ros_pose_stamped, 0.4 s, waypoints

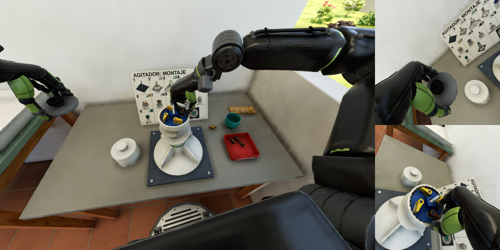R 416 -87 279, 0 0 -100, 58 81 0, 13, tips 15 27 124, 15 67 125, 6 43 74, -10 40 66, -21 39 60. L 435 257 360, 0 -1 -100, -98 17 0, 80, tips 16 -3 125, 20 -99 126, 4 -97 125, -12 -94 121, -28 -95 107. Camera 96 -19 582, 62 -16 -76, -25 -97 0
right_pose: {position: {x: 0.4165, y: -0.0865, z: 0.2787}, orientation: {x: 0.306, y: 0.952, z: 0.000, w: 0.001}}
right_gripper: {position: 0.0126}
right_thumb: {thumb_x: 0.0149, thumb_y: 0.0273, thumb_z: 0.1244}
right_index: {index_x: 0.0149, index_y: 0.0667, index_z: 0.1251}
right_middle: {middle_x: 0.0063, middle_y: 0.0432, middle_z: 0.0742}
right_ring: {ring_x: -0.0098, ring_y: 0.0403, ring_z: 0.0661}
right_little: {little_x: -0.0215, little_y: 0.0389, little_z: 0.0597}
left_pose: {position: {x: 0.4351, y: 0.2574, z: 0.3601}, orientation: {x: 0.643, y: -0.766, z: 0.002, w: 0.002}}
left_gripper: {position: 0.0800}
left_thumb: {thumb_x: 0.0156, thumb_y: -0.0029, thumb_z: 0.1247}
left_index: {index_x: 0.0203, index_y: -0.0988, index_z: 0.1264}
left_middle: {middle_x: 0.0045, middle_y: -0.0969, middle_z: 0.1255}
left_ring: {ring_x: -0.0124, ring_y: -0.0937, ring_z: 0.1215}
left_little: {little_x: -0.0281, little_y: -0.0949, little_z: 0.1071}

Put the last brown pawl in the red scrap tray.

right_pose: {position: {x: 0.4165, y: -0.0862, z: 0.2773}, orientation: {x: 0.306, y: 0.952, z: 0.000, w: 0.001}}
right_gripper: {position: 0.0023}
right_thumb: {thumb_x: 0.0148, thumb_y: 0.0353, thumb_z: 0.1245}
right_index: {index_x: 0.0151, index_y: 0.0598, index_z: 0.1252}
right_middle: {middle_x: 0.0061, middle_y: 0.0433, middle_z: 0.0738}
right_ring: {ring_x: -0.0099, ring_y: 0.0401, ring_z: 0.0657}
right_little: {little_x: -0.0216, little_y: 0.0388, little_z: 0.0595}
left_pose: {position: {x: 0.4352, y: 0.2573, z: 0.3602}, orientation: {x: 0.643, y: -0.766, z: 0.002, w: 0.003}}
left_gripper: {position: 0.0653}
left_thumb: {thumb_x: 0.0163, thumb_y: -0.0247, thumb_z: 0.1239}
left_index: {index_x: 0.0191, index_y: -0.0897, index_z: 0.1284}
left_middle: {middle_x: 0.0058, middle_y: -0.0857, middle_z: 0.1254}
left_ring: {ring_x: -0.0124, ring_y: -0.0935, ring_z: 0.1215}
left_little: {little_x: -0.0281, little_y: -0.0958, little_z: 0.1072}
